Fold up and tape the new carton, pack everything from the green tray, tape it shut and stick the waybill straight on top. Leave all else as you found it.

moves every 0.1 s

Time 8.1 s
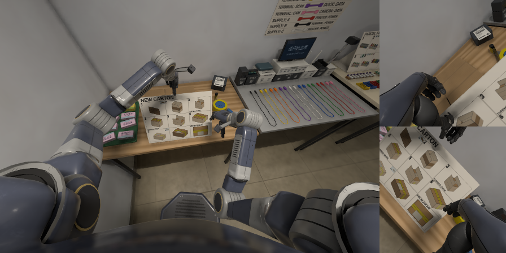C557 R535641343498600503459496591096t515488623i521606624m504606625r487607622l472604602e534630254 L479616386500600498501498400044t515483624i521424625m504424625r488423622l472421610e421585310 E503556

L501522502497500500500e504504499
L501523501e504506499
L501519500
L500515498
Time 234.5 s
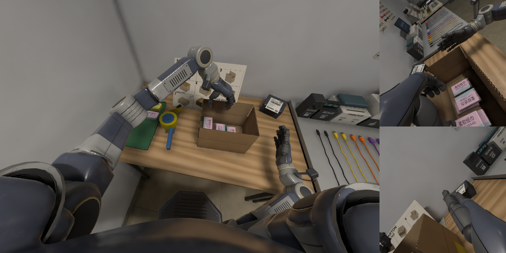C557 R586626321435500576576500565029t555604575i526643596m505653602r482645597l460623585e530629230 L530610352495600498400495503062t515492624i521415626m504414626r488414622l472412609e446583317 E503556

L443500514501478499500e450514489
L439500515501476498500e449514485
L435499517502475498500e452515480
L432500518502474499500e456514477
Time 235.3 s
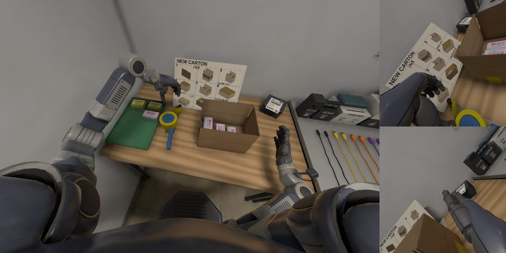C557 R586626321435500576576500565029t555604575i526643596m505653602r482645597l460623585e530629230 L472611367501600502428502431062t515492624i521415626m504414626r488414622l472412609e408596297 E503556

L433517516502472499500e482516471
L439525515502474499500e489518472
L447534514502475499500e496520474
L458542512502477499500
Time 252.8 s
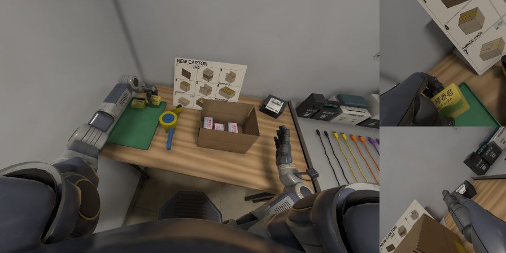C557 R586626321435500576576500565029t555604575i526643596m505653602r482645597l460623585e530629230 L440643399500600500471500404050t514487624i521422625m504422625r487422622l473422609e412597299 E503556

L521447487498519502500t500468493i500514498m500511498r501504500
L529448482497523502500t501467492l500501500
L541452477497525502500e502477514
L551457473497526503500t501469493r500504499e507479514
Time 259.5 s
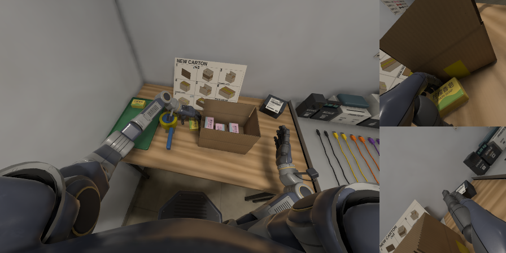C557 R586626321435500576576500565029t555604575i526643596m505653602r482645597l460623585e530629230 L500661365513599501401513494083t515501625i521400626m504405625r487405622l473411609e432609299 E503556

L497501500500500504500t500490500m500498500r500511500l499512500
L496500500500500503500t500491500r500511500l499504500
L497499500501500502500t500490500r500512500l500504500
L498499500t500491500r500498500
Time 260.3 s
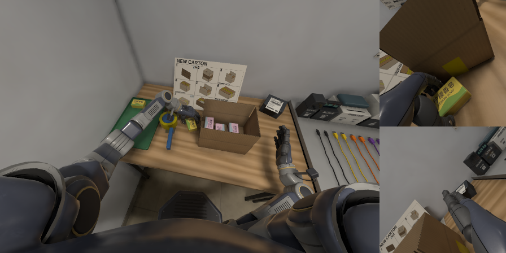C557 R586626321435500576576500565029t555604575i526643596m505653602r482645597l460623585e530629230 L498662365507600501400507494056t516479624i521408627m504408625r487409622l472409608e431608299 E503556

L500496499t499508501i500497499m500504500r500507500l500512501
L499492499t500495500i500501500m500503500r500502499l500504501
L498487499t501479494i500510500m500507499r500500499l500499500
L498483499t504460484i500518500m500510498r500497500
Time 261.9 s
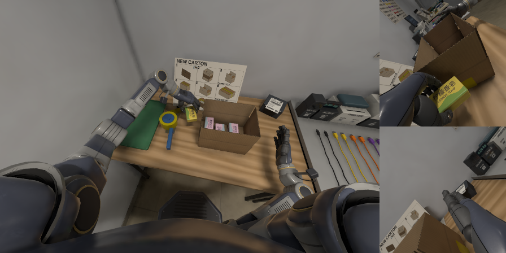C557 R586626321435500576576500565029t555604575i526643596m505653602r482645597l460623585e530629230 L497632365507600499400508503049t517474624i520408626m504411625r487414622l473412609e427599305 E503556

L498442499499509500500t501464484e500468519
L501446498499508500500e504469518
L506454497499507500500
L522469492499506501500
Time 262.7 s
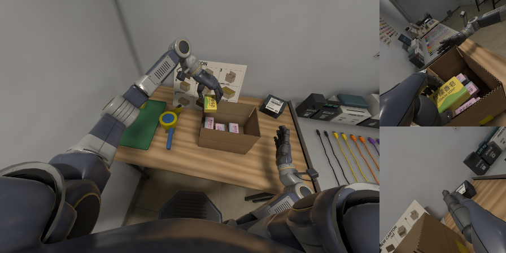C557 R586626321435500576576500565029t555604575i526643596m505653602r482645597l460623585e530629230 L523606357506600496402507521049t516474624i520408626m504411625r487414622l473412609e441582317 E503556

L565499480500504500500e544489503
L564501480500504500500e548489500
L561500481500504499500e549487497
L550500483500503499500
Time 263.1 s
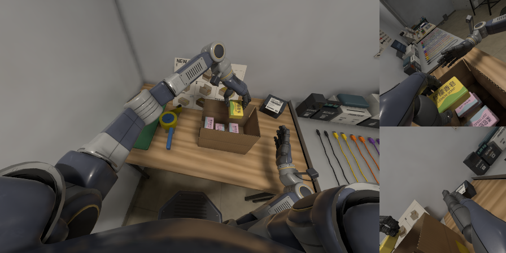C557 R586626321435500576576500565029t555604575i526643596m505653602r482645597l460623585e530629230 L551607349505600495404507527049t516474624i520408626m504411625r487413622l473412609e462577317 E503556

L535501487
L517500493501501499500t501464485i501522500r501506500
hold
L498499500
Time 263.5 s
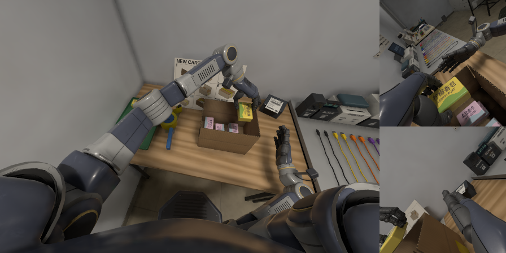C557 R586626321435500576576500565029t555604575i526643596m505653602r482645597l460623585e530629230 L558607347506600495404507528049t516474624i521409626m504411625r488413622l473412609e470575316 E503556

hold
L499501499
L500510498
L500521498
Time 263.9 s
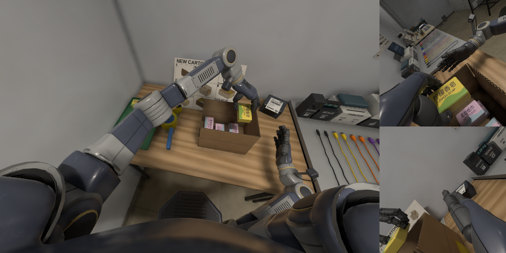C557 R586626321435500576576500565029t555604575i526643596m505653602r482645597l460623585e530629230 L558611347506600495404507528049t515474624i521409626m504411625r488413622l473412609e470576315 E503556

L500533499
L500542500
L501545499
L501544498
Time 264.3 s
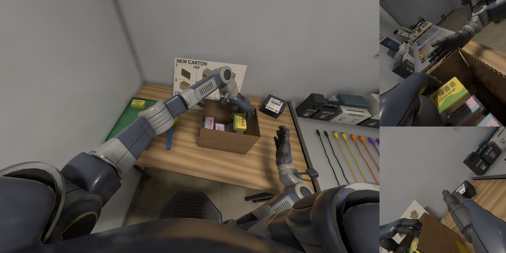C557 R586626321435500576576500565029t555604575i526643596m505653602r482645597l460623585e530629230 L559630347506600495404507528049t515474624i521409626m504411625r488413622l473412609e472584312 E503556

L501538498e505510494
L500531499
L499524499
L499519499
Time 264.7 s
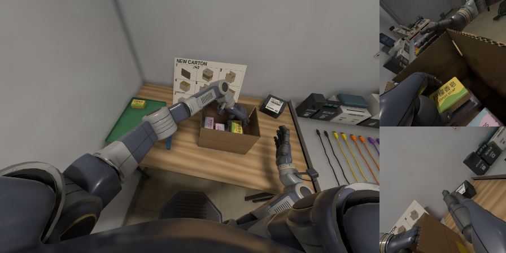C557 R586626321435500576576500565029t555604575i526643596m505653602r482645597l460623585e530629230 L559643347506600495404507528049t515474624i521409626m504411625r488413622l473412609e474588310 E503556

L499513499
L499509498
L499504499
hold
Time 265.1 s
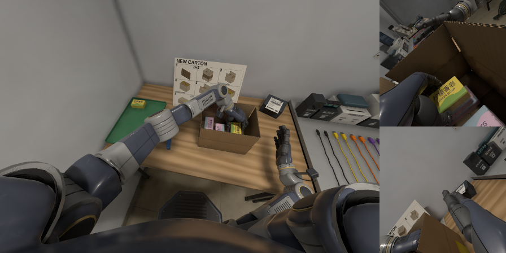C557 R586626321435500576576500565029t555604575i526643596m505653602r482645597l460623585e530629230 L559647347506600495404507528049t515474624i521409626m504411625r488413622l473412609e476589309 E503556

hold
L499501499t501472490i500516500m500511499r500505500
Lt500490498i500505501m500504500r500502500
L499497499500500500500t500501500i500499500m500499500r500499500l500499500
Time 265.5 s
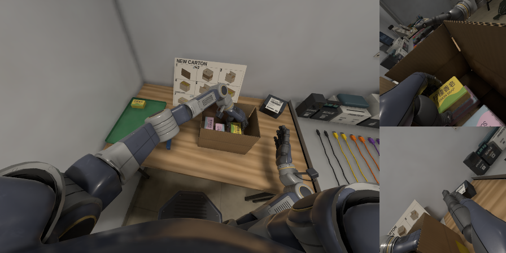C557 R586626321435500576576500565029t555604575i526643596m505653602r482645597l460623585e530629230 L559647347506600495404507528051t515475624i521408626m504410625r487413622l473412609e476589309 E503556

L499492499t500502500i500498500m500498500r500498500l500498500
L499483499t500502500i500497500m500497500r500496500l500496499
L498475499t500503500i500496501m500496500r500495500l500496499
L498466499t500514500i500494500m500495500l500498499
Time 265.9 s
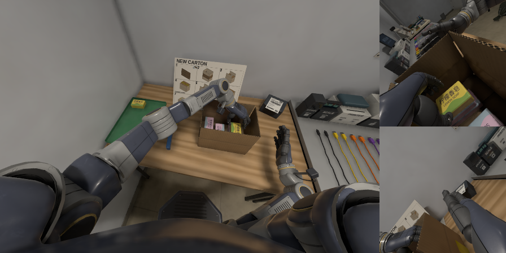C557 R586626321435500576576500565029t555604575i526643596m505653602r482645597l460623585e530629230 L559639347506600495404507528059t515478624i521403627m504407625r487408622l473407608e474587310 E503556

L498459499t500516500i500497499m500499500r500500499l500502501
L497455500i500501499m500502500r500503500
L497455500i500503499m500505500r500505500e496480509
L497457499i500504499m500506500e497479508
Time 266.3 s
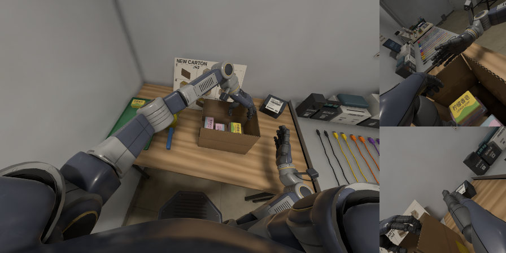C557 R586626321435500576576500565029t555604575i526643596m505653602r482645597l460623585e530629230 L558620347506600495404507528072t515493624i521404626m504408625r487411622l473410609e471581314 E503556

L495460499i500505500m500505500r500502500e498483506
L484472504500499500500i500506500e489492506
L470485510500498500500i500506500e477500507
L458495514500492501500e464508507
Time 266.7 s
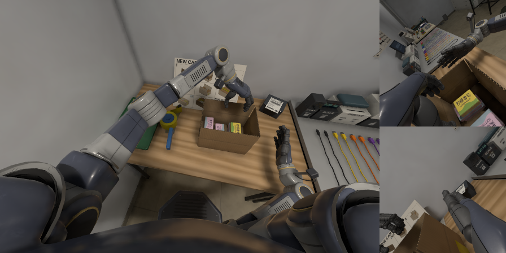C557 R586626321435499576576500565029t555604575i526643596m505653602r482645597l460623585e530629230 L549609350506600496403506525067t515493624i521411625m504412625r487412622l473410609e465577317 E503556

L452500516499486501500e455513504
L446501518499482501500
L441500519500480502500
L437499522500478502500
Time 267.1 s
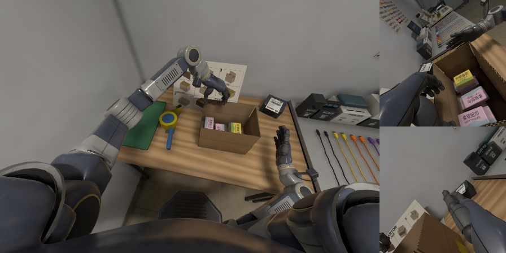C557 R586626321435500576576500565029t555604575i526643596m505653602r482645597l460623585e530629230 L525610359505600497400504496066t515493624i521412625m504412625r487412622l473410609e444584316 E503556

L434499525500476502500e452509490
L430500527500475502500e453506487
L427501527500474502500e457505485
L424502529500473503500e462504484
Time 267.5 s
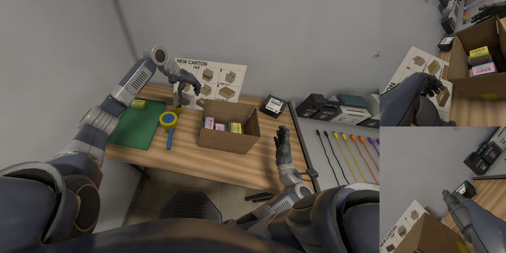C557 R586626321435500576576500565029t555604575i526643596m505653602r482645597l460623585e530629230 L493610371503600498409502458066t515493624i521412625m504412625r487412622l473410609e423588310 E503556

L423502530499473503500e467501485
L423503530499473502500e471500485
L423505530500472502500e475499485
L424509529501472503500e479498487
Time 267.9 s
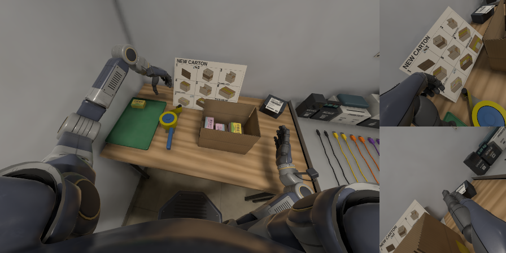C557 R586626321435500576576500565029t555604575i526643596m505653602r482645597l460623585e530629230 L459612384501600498435499424066t515493624i521412625m504412625r487412622l473410609e410589303 E503556

L425513528500473503500e484497490
L429516527500474503500e490497494
L434519526501475503500e494497497
L440525525501476503500
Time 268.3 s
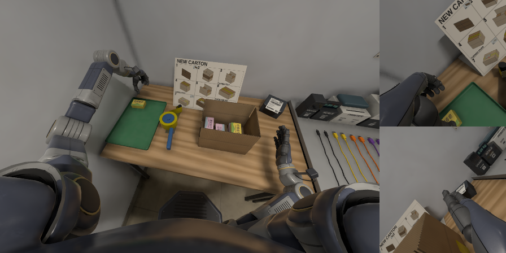C557 R586626321435500576576500565029t555604575i526643596m505653602r482645597l460623585e530629230 L428621396498600497469497405066t515493624i521412625m504412625r487412622l473410609e405587299 E503556

L446531523500478502500
L458536517500483502500
L470540511501488502500
L484542505501493502500
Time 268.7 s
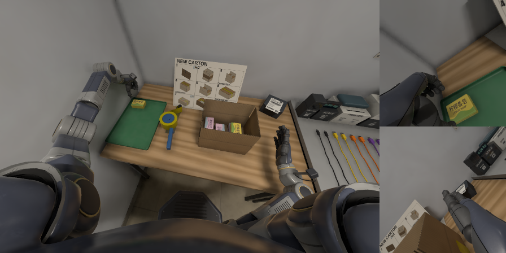C557 R586626321435500576576500565029t555604575i526643596m505653602r482645597l460623585e530629230 L410637402497600496493496400066t515493624i521412625m504412625r487412622l473410609e407589301 E503556

L494539501
L500523499
L502507499
hold
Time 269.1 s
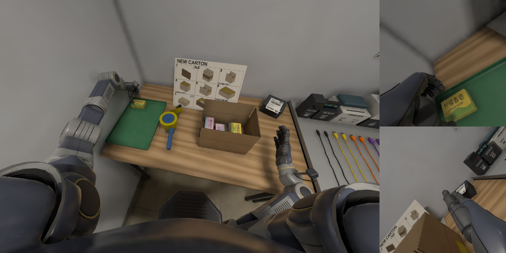C557 R586626321435500576576500565029t555604575i526643596m505653602r482645597l460623585e530629230 L409646403496600496494496400066t515493624i521412625m504412625r487412622l473410609e410592301 E503556

hold
hold
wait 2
L502499499
hold
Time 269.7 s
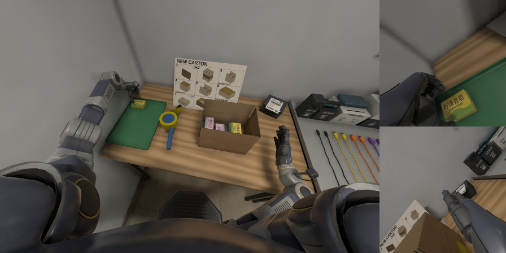C557 R586626321435500576576500565029t555604575i526643596m505653602r482645597l460623585e530629230 L409646403496600497494496400066t515493624i521412625m504412625r487412622l473410609e410592301 E503556

hold
hold
L501509502500502500500t500504500i500496500m500496500r500496500l500497499
L501520504500504500500
L501525503t500504500
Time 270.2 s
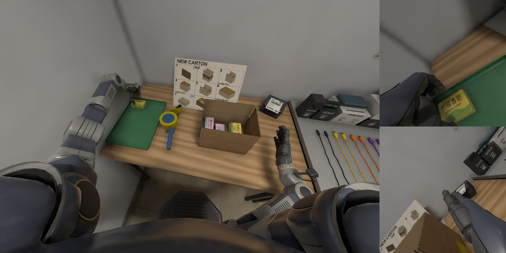C557 R586626321435500576576500565029t555604575i526643596m505653602r482645597l460623585e530629230 L410651404496600496491496401072t515496624i521409625m504410625r487409622l473408608e413592303 E503556

L501526500
L501523499
L501517498
L500508498
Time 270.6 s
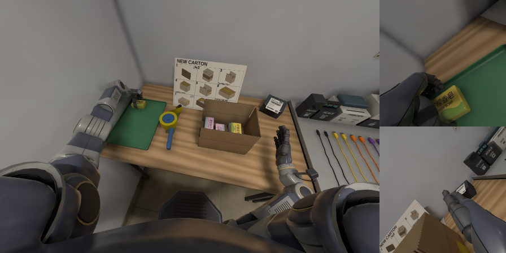C557 R586626321435500576576500565029t555604575i526643596m505653602r482645597l460623585e530629230 L410661404496600496490496401074t515498624i521408625m504409625r487408622l473407608e417593305 E503556

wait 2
L501500499
Lm500498500
Lt500494500i500505500m500504500r500504500l500504501
Lt500487500i500512500m500512500r500512500l500511501
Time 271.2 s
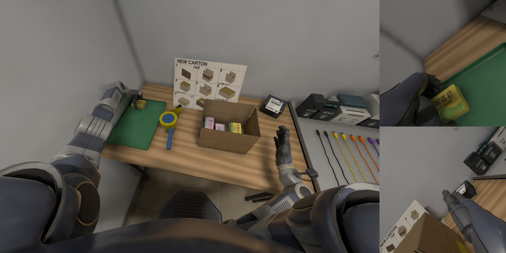C557 R586626321435500576576500565029t555604575i526643596m505653602r482645597l460623585e530629230 L410661405496600497490497401072t515497624i521409625m504410625r487409622l473408608e418593305 E503556

Lt500487500i500512500m500512500l500512501
Lt500494500i500507500m500507500l500505500
Lt501490500i500504500m500501500r500505500l500503500
Lt502474496i500511499m500505499
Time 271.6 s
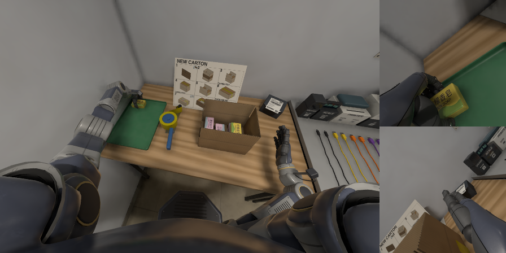C557 R586626321435500576576500565029t555604575i526643596m505653602r482645597l460623585e530629230 L410662404496600497490496401053t515487624i521420625m504420626r487420622l473418609e418593305 E503556

Lt503460489i499519497m500509498r500505499
Lt503460487i499521496m500511497r501506499
Lt502458486i499525495m500515497r501507499l500504500
Lt502460487l500505500
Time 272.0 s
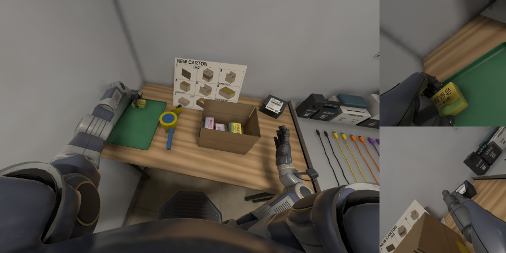C557 R586626321435500576576500565029t555604575i526643596m505653602r482645597l460623585e530629230 L410662404496600497490496401049t517483624i520420625m503420625r487420622l473421609e418593305 E503556

Lt501463488i500524495m501514497
L501496499t500467491i500519497m501512497r500505499l500502500
L501493499t498473494i500515498m501508498
L500488498t497478495i500512498m501507498r500504499l500501500
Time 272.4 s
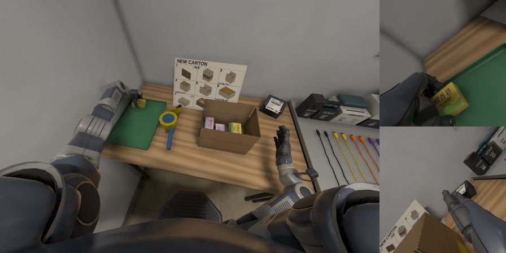C557 R586626321435500576576500565029t555604575i526643596m505653602r482645597l460623585e530629230 L410660405496600497490496401049t517484625i520420625m504421625r487421622l473423609e417593305 E503556

L500483498t496482497i500511499m501506499r501503500
L500473499t496484497i500509499e488494497
L501463500500501500500t497480497i500511499e487490497
L507456497500505500500t499474494i500513498m500508498l500501500e487489498
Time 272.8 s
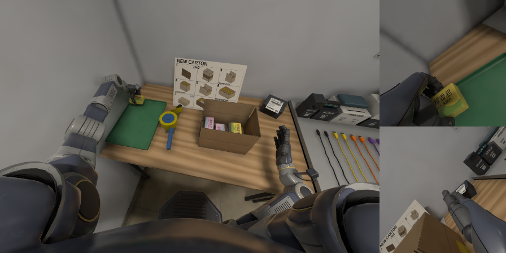C557 R586626321435500576576500565029t555604575i526643596m505653602r482645597l460623585e531629230 L410649405496600497490496401050t515486625i521421625m504421625r488421622l473422609e412591303 E503556

L514452493499509500500t500469493i500515498m500509498r500504499e488489498
L524452488498514501500t500468492i500516497e489489499
L533453484498519501500t500467492r500505499
L544457479497522501500t500468492
